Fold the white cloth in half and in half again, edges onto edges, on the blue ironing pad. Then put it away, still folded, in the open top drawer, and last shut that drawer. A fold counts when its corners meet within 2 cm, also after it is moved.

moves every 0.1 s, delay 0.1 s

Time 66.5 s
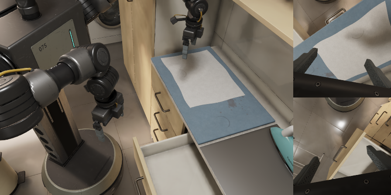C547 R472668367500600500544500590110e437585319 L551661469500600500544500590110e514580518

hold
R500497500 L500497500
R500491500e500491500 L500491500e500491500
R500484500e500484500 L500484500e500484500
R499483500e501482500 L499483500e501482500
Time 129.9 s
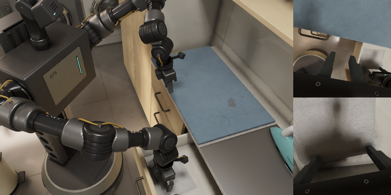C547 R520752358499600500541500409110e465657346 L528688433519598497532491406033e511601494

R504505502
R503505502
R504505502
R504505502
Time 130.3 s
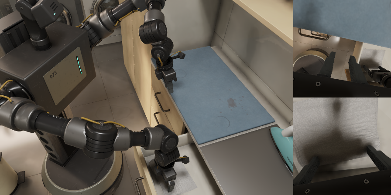C547 R522754358499600500542500409110e466659349 L528688433519598497532491406033e511601494

R504505502
R503504501
R504504501
R504504501
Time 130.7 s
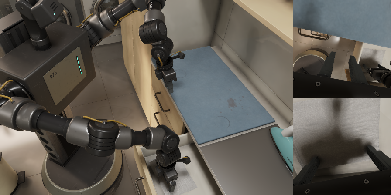C547 R523756359499600500542500409110e467662352 L528688433519598497532491406033e511601494

R503504501
R499499500
hold
hold
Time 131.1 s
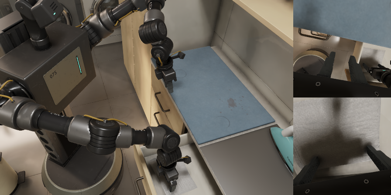C547 R524756359499600500542500409110e467662354 L528688434519598497532491406033e511601494

hold
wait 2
R501499500
R502498500
R502496501
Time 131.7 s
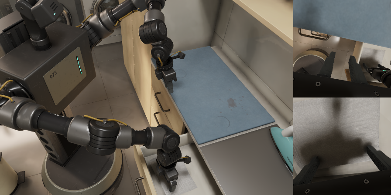C547 R524755359499600500542500409110e467662353 L528688433519598498532491406033e511601494

R502495501
R502492501
R502489501
R501482500
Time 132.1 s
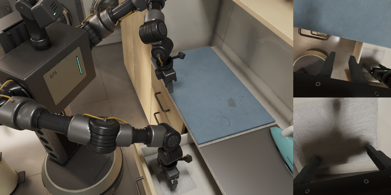C547 R525754359499600500542500409110e468661354 L528688433519598497532491406033e511601494

R500475500
R499465499
R498457499500500500460
R498449499500500499460
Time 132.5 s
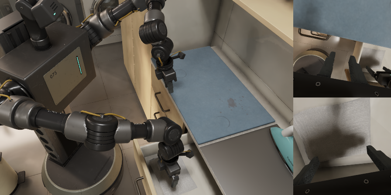C547 R525742359500600500542500409110e467654352 L528688433519598498532491406033e511601494

R498446500500500499460
R493446498500499498460
R486449497500498496460e480454474
R474456494500496492460
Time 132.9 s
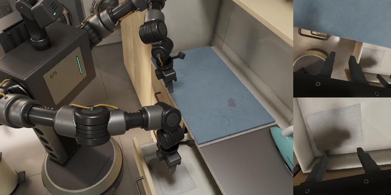C547 R523721359502600500542499409060e464639348 L528688434519598497532491406033e511601494

R463465493500493489460
R457477492500491486461
R456488492500491485500
R457497493500491484500
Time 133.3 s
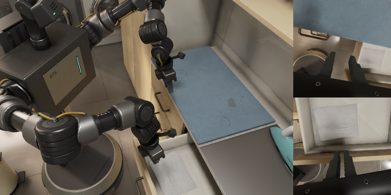C547 R509708356519598500550490414003e449625327 L528688433519598497532491406033e511601494

R458503494499491484500
R461506495498492485500
R465506495498493486500
R472506496499494489500
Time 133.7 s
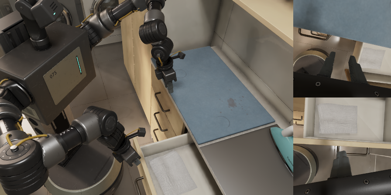C547 R495709354538593501555478420000e432626308 L528688433519598497532491406033e511601494

R480505497499496492500
R489503498499498496500
R496501500
hold
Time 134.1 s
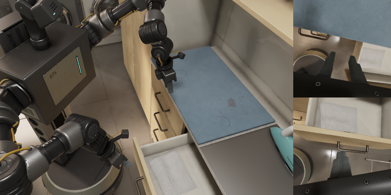C547 R486711352549587502557470423000e423630301 L528688433519598498532491406033e511601494

hold
hold
R500506501500498496500
R500513503500497492500
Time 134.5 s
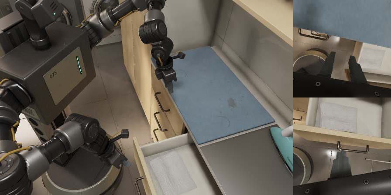C547 R486711352549587502557470424000e423630301 L528688433519598498532491406033e511601494

R499521504500496487500
R500525505499495484500
R501529506498494482500
R503531508498494482500
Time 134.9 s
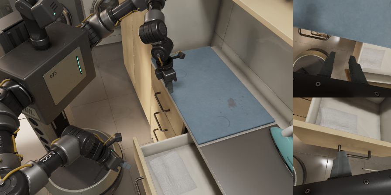C547 R486719354564577505555459428000e421641297 L528688433519598497532491406033e511601494

R508530508498496485500
R513527507499497488500
R517521507499499493500
R517514506
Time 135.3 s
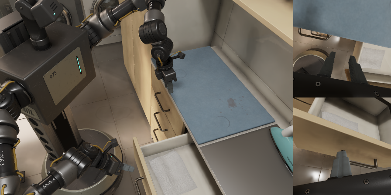C547 R489731357576564507551447432000e412669292 L528688433519598497532491406033e511601494

R516506506500499498500
R515502506
R517500506
R522499508
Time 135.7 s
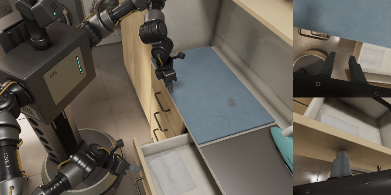C547 R495734359578562507550446432000e413676294 L528688434519598497532491406033e511601494

R530500510
R538500513
R544500515e535497520
R548500516e538496524
